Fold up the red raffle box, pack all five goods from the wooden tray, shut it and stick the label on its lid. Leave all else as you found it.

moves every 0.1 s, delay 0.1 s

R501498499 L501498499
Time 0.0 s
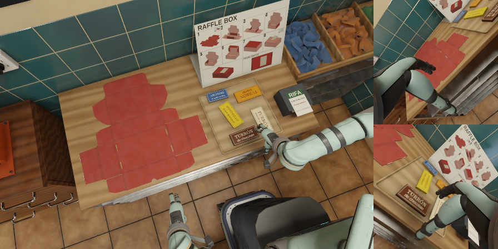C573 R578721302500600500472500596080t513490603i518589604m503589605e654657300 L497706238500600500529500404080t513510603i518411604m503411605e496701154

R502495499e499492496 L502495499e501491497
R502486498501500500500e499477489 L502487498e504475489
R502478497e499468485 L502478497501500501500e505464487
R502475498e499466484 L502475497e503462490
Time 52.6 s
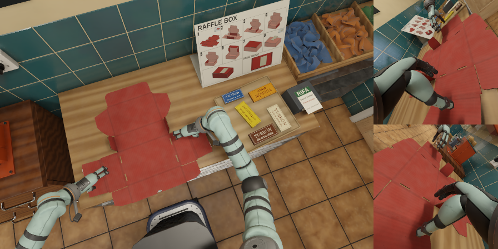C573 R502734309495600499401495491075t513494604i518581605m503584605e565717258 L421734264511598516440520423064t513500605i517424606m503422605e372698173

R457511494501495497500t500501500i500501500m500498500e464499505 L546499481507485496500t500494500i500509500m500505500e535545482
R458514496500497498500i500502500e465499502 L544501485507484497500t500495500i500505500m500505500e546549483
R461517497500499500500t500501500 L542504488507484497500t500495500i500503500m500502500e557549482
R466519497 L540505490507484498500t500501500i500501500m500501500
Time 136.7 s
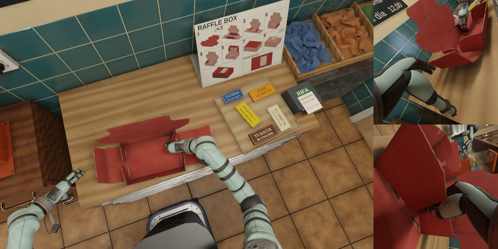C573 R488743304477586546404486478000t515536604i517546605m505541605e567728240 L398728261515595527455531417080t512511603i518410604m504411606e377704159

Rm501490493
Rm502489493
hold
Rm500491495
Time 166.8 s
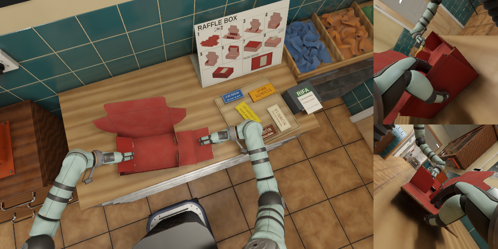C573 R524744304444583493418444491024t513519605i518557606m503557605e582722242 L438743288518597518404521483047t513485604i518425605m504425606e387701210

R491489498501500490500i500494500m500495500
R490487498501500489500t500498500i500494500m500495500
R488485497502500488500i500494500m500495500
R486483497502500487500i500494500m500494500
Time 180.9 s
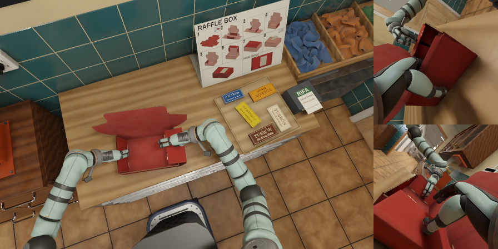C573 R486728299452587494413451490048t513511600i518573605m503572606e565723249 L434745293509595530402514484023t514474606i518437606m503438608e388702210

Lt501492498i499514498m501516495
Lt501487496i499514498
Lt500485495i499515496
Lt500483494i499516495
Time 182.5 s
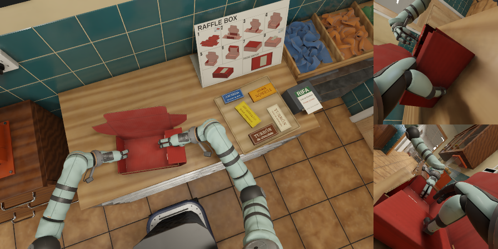C573 R486728298451587495413451490048t512512600i518573605m503572606e565723249 L435748293514594530403520483016t512475605i520448606m502446607e390705209

Lt502494500
Lt501492498i498505498m501504498
Li498505499
L497512500t500498499i500501500m500501500
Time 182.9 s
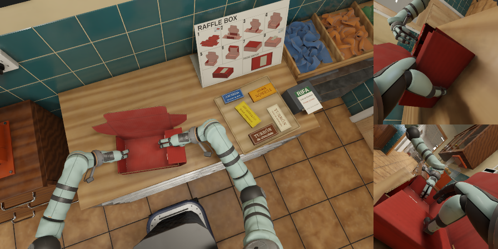C573 R486728298451587495413451490047t512512600i518573605m503572606e565723249 L435749293513595530403519483015t512476606i519448606m502447606e390705209

L496513500t500501500i501497501m499498501
L496514500t500502500i501496500m499496501
L496515500t501502500i501496500m500496500
L496516500t501503500i501497500m500496500
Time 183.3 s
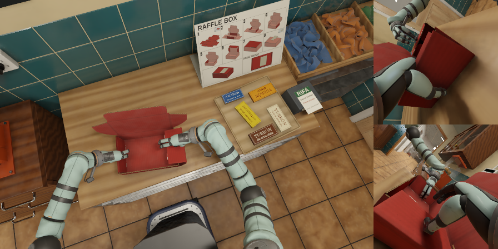C573 R486728298451587495414451490047t512513600i518573605m503572606e565723249 L435749293513595530403519483018t512477606i519446606m502446606e390705209

L496516500t501505500i500495500m500495500
Lt501503499i499497499m501498499
Lt501502499
Lt501501499i498501499m501501499
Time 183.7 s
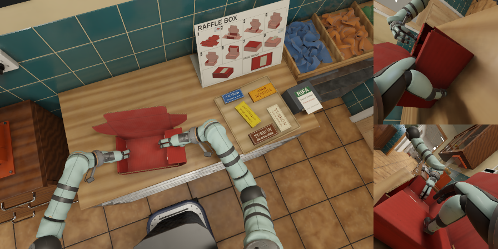C573 R486728298451587495414451490047t512513600i518573605m503572606e565723249 L435749293513595529403519483025t512479605i519441606m502441606e391705209

hold
Lt502500500i499502500
hold
hold
L496506500i500502500
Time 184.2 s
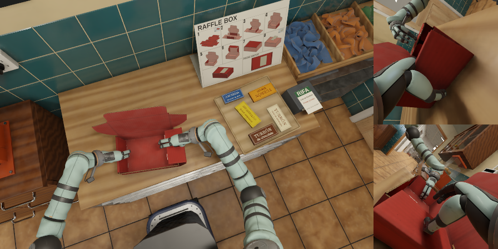C573 R486729298451587495414451490047t512513600i518573605m503572606e565723249 L435750293513595529403519483025t512479604i518442605m503441605e391705209

L496498500501501501500t503499501
L496494501501501503500t501499501
L498491501501501504500t499499501i500502500e494491501
L500491500t499500500e495492502
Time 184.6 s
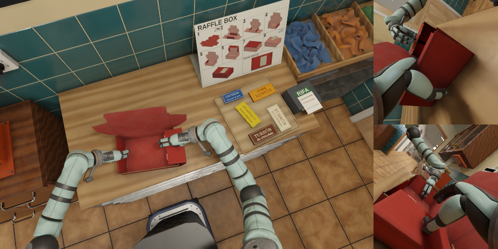C573 R486728299451587494413451490048t514512600i518573605m503572606e565723249 L434748293510595529403515483024t514478605i518443606m503441605e389704209

L501494500i500502500m500502500
hold
Li500503499
hold
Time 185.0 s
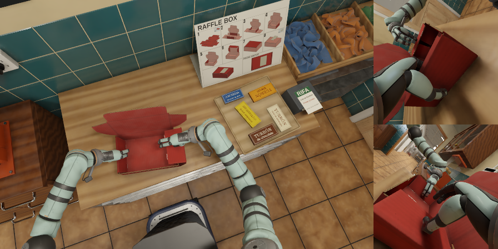C573 R486728299451587494413451490048t514512600i518573605m503572606e565723249 L434746293509595529402514484023t513478605i518443606m503443605e388702210

Li500502499
hold
Lt500493500i500499500m500506500
Lt500489500i500508500m501515495
Li500513497m501515494
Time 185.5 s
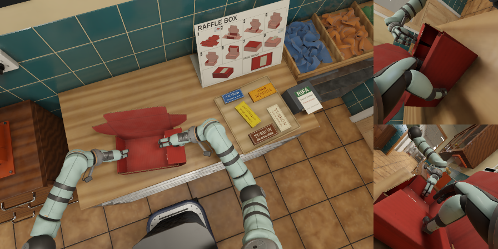C573 R486728299452587494413451490048t514512600i518573605m503572606e565723249 L434746293509595529402514484019t513476605i518444605m503445606e388702210

Lt501491499m501516491
Lt501487498m501515490
Lt501482496m501515490
Lt501477493m501515489
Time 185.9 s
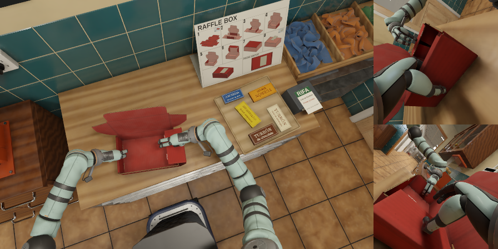C573 R486728299452587494413451490048t514512600i518573605m503572606e565723249 L434746293509595529402514484005t513473606i518454603m503455602e388702210

Lt501475491
Lt501476491
Lm501515489
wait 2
L501503500
L501507500
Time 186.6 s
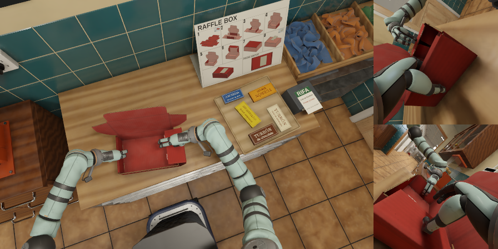C573 R486728299452587494413451490048t514512600i518573605m503572606e565723249 L434746293509595529402514484004t512471606i518454603m504454602e388701210

L500511500
L499514500
L499516500
L498517500
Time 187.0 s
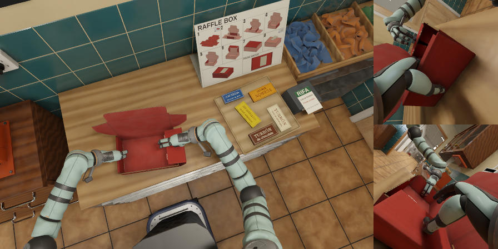C573 R486728298451587495413451490048t513512600i518573605m503572606e565723249 L434747293509595530402514484004t510471606i518454603m504454601e389702210

L498517500
L497517500
hold
L497516501
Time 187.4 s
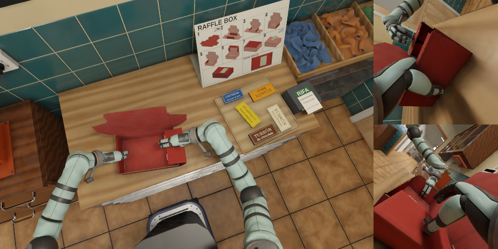C573 R486728298451587495414451490047t512512600i518573605m503572606e565723249 L434749293508595530402514484004t508471606i518454603m504454600e389703210

hold
hold
hold
hold
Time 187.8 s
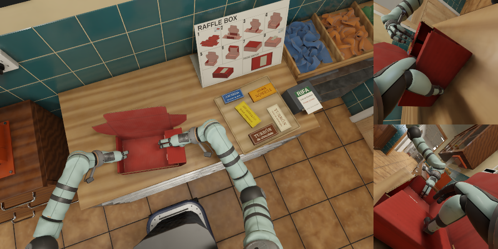C573 R486728298451587495414451490047t512513600i518573605m503572606e565723249 L434749293508595530402513483004t508471606i518454603m504454600e389703210

hold
Lt499513499m500510499
Lt500513499m500510500
L496515501t501513498
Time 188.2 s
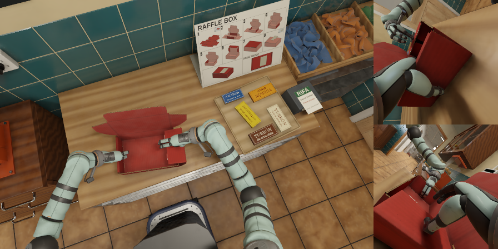C573 R486729298451587495414451490047t512513600i518573605m503572606e565723249 L434749293508595530402513484007t508475605i518455603m504456601e389703210

Lt500513498m500511497
Lt499503500i500503499m501514492
Lt499499501i500504499m502515489
hold
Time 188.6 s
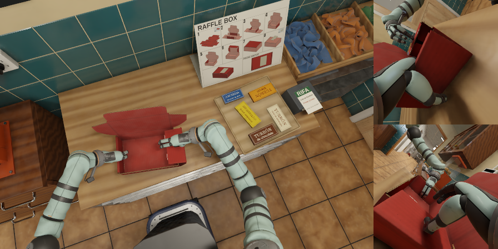C573 R486729298451587495414451490047t512513600i518573605m503572606e565723249 L435750293509595529402514484017t507487604i518457602m503458603e390703210

hold
hold
Lt501498501m502503497
Lt501496501m502504495
Lt502495501
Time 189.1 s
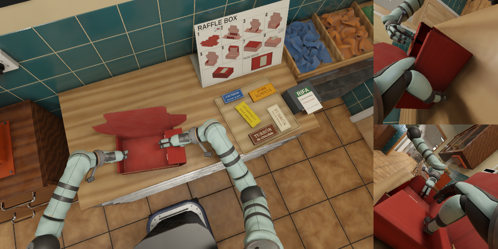C573 R486729298451587495414451490047t512513600i518573605m503572606e565723249 L435750293509595529402514484013t507483605i518458602m503458602e390703210

Lt502495500m500508492
L493514500t502496500m499512491
L494515500t502499500m500514489
L493516500
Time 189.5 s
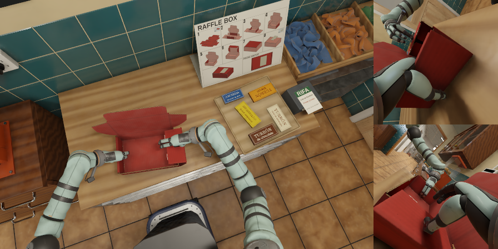C573 R486729298451587495414451490047t512513600i518573605m503572606e565723249 L435750293508595529402513484011t507481606i518457603m505457600e390703210

Lt502502500m499504499
L493516501t502503499m500507498
Lt502505499m501510496
Lt502507499m501513493
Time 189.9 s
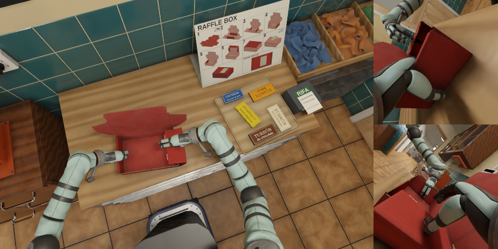C573 R486729298451587495414450490047t512513600i518573605m503572606e565723249 L435750293508595528402513484011t507481605i518458602m503457601e390703210

Lt502508500m502514491
Lt502506501m500514489
hold
Lt502499501m500504497
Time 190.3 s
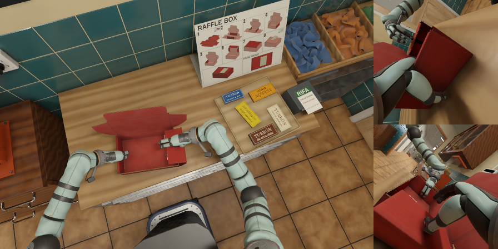C573 R487729298451587495414450490047t512513600i518573605m503572606e565723249 L435750293509595529402514484013t508484604i518459602m505459601e390703210

L493510500t501500500i500501500m499501499
L494505501t500501499i500499500m499500500
L495500501t500503499i500499500m499500500
L496496501t499503500i500498500m500499500
